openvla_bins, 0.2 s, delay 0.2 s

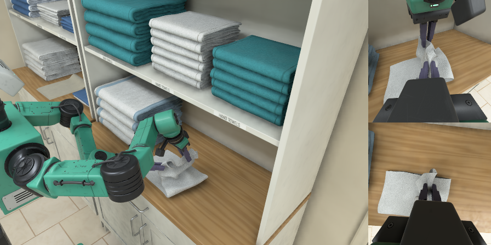R 10 135 1096, 29 61 74, 69 40 -60, 10. L -87 163 1058, 86 14 49, 36 51 -78, 6. Camera 810, 0 -84 -55

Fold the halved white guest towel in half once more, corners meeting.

121 132 140 124 127 130 18 121 132 140 126 120 125 21
